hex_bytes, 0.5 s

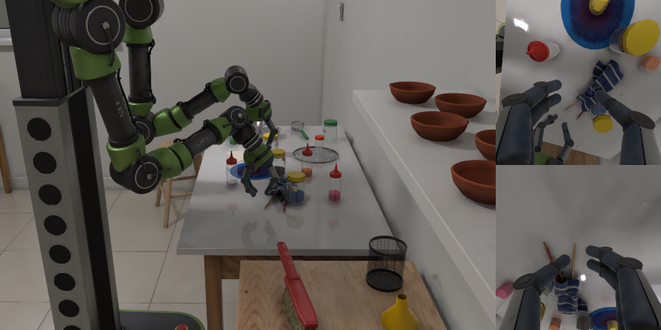R 32 661 1443, 5 100 2, -98 5 20, 23, tips 0 -21 146, 12 20 147, -12 19 147. L 28 576 1615, 0 100 -3, 95 1 30, 50, tips 0 34 145, 12 -33 147, -12 -33 146. Base. Camera 728, 0 37 93, 100 1 0

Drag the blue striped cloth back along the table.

63E7F980D8FE73A802CD18008008008008008008008108018E37C674884A77D72F99E800800800800800800800800800800800800
